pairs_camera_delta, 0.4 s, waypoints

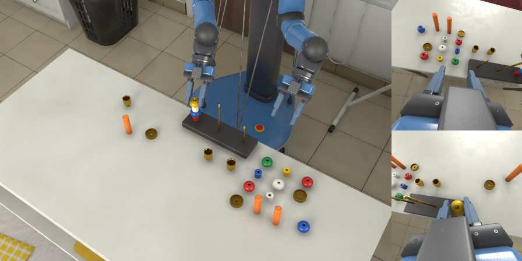R -4 -96 1484, -18 97 14, -96 -20 21, 34. L 274 -42 1388, -37 91 20, -82 -42 38, 54. Camera 1217, -4 -62 -78

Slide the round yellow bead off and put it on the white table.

R: position x=-8 y=-35 z=-44 rotation rx=-0.1 ry=+0.1 rz=+0.0 grip=-3 | L: position x=+0 y=+0 z=+0 rotation rx=+0.0 ry=+0.0 rz=-0.1
